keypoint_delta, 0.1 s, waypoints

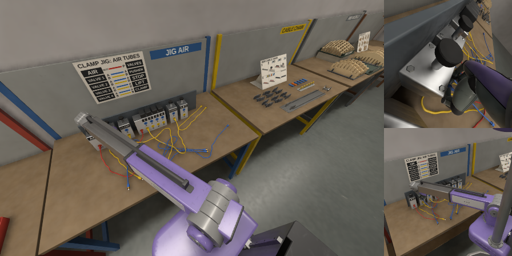R -540 746 599, -17 98 -11, 89 20 42, 0, tips 16 36 105, 19 57 103, 7 33 70, -7 29 64, -17 31 56. Base. Camera 838, 0 73 68, 100 0 0

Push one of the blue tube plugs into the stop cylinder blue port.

R498500502497499497505501501t504517488i503485490m500500500r500499499l500500501 B500500500
